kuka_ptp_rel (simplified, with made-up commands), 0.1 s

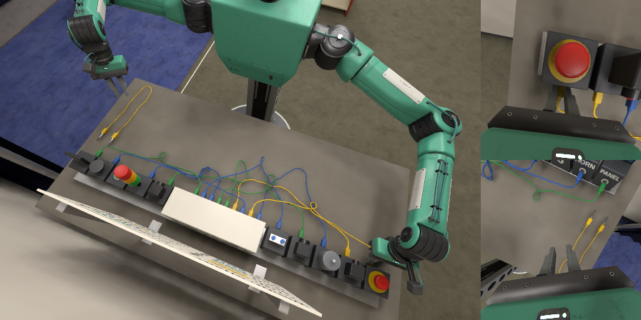R joints 92 89 -77 128 98 -87 4, 433 -404 187, 20 15 -97, 58 -82 -1, 21. L joints 66 70 -63 78 80 -78 7, 639 598 60, 24 0 -97, 1 -100 0, 14. Torso joints 568. Base. Camera 783 187 819, -38 -13 -91, -37 93 2

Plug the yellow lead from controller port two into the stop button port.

R: PTP_REL {A1 -0.20, A2 0.01, A3 -0.10, A4 -0.37, A5 -0.33, A6 0.15, A7 0.33}
L: GRIP(0.0)
